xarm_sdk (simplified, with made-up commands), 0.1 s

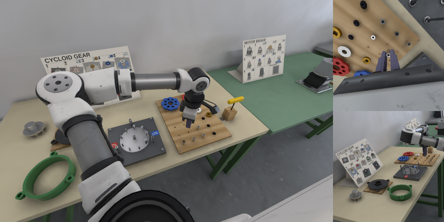R 565 -249 71, 0 0 -100, -77 64 0, 11. Base. Camera 246 -28 535, 66 -24 -72, -34 -94 0
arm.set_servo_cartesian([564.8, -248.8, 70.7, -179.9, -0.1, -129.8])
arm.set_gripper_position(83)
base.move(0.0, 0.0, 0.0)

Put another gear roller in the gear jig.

arm.set_servo_cartesian([562.7, -207.6, 93.7, -180.1, -0.1, -129.8])
arm.set_gripper_position(0)
